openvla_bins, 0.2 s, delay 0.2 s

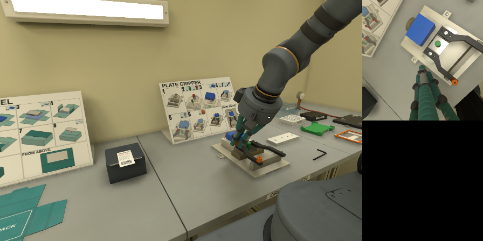R 194 74 597, -13 70 70, 97 -5 23, 13. Base. Camera 1222, -4 -94 -34

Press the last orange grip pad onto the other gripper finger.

167 129 125 93 141 122 15 128 128 128
